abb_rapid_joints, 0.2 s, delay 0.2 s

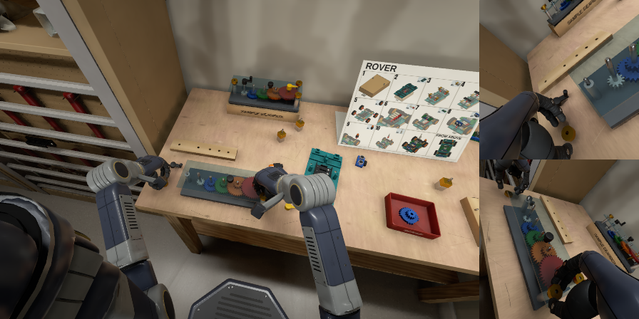R joints -61 7 35 107 5 -77 -15, 403 5 83, 0 0 -100, 77 64 0, 17, tips 14 31 124, 24 63 125, 6 62 123, -10 42 56, -22 41 51. L joints 92 -2 -56 103 21 -72 -38, 412 345 33, 0 0 -100, -100 1 0, 34, tips 15 -23 125, 24 -71 125, 6 -72 126, -10 -40 66, -21 -39 60. Torso joints 655. Base. Head 12 55. Camera 102 15 686, 56 12 -82, 21 -98 0
T_ROB_R: MoveAbsJ [-60.5,6.6,34.8,107.5,5.4,-77.1,-14.7], vmax, fine, tool0;
T_ROB_R: g_MoveTo 16.6;
T_ROB_R: Set_thumb [13.9,30.6,123.6];
T_ROB_R: Set_index [23.7,62.6,124.9];
T_ROB_R: Set_middle [6.3,61.6,123.5];
T_ROB_R: Set_ring [-9.8,41.6,56.3];
T_ROB_R: Set_little [-21.7,41.3,51.3];
T_ROB_L: MoveAbsJ [91.9,-1.7,-56.1,103.5,20.6,-72.4,-37.6], vmax, fine, tool0;
T_ROB_L: g_MoveTo 33.7;
T_ROB_L: Set_thumb [15.0,-22.6,124.7];
T_ROB_L: Set_index [24.2,-71.2,125.3];
T_ROB_L: Set_middle [6.0,-71.5,125.5];
T_ROB_L: Set_ring [-9.6,-39.9,65.7];
T_ROB_L: Set_little [-21.4,-38.7,60.0];
Set_torso [655.3];
Set_base [0.0,0.0,0.0];
Set_head [12.0,55.0];

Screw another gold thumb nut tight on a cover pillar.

T_ROB_R: MoveAbsJ [-69.3,8.4,28.3,105.1,-26.4,-82.4,34.7], vmax, fine, tool0;
T_ROB_R: g_MoveTo 1.5;
T_ROB_R: Set_thumb [18.5,49.4,117.7];
T_ROB_R: Set_index [22.0,52.9,121.9];
T_ROB_R: Set_middle [6.1,55.8,121.0];
T_ROB_R: Set_ring [-9.9,43.5,55.4];
T_ROB_R: Set_little [-21.4,41.3,51.4];
T_ROB_L: MoveAbsJ [91.9,-1.5,-56.2,103.4,20.6,-72.4,-37.5], vmax, fine, tool0;
T_ROB_L: g_MoveTo 33.9;
T_ROB_L: Set_thumb [15.1,-22.7,124.7];
T_ROB_L: Set_index [24.2,-71.3,125.3];
T_ROB_L: Set_middle [6.0,-71.3,125.7];
T_ROB_L: Set_little [-21.3,-38.6,60.0];
Set_base [0.1,0.0,0.0];
Set_head [11.9,55.0];
